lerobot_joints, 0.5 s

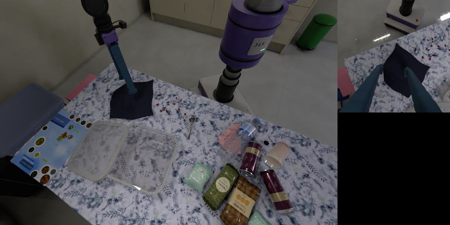R joints 83 54 83 1 43 -9, 137 -805 75, 1 0 -100, 96 28 1, 110. Torso joints 205. Camera 794 -712 720, -52 10 -85, 27 96 -5
{"j1.pos": 82.7, "j2.pos": 54.0, "j3.pos": 83.2, "j4.pos": 0.7, "j5.pos": 43.0, "j6.pos": -9.4, "grip.pos": 58, "t1.pos": 205.2}

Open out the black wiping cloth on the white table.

{"j1.pos": 84.9, "j2.pos": 55.9, "j3.pos": 77.1, "j4.pos": 0.3, "j5.pos": 46.8, "j6.pos": -22.6, "grip.pos": 58, "t1.pos": 205.2}
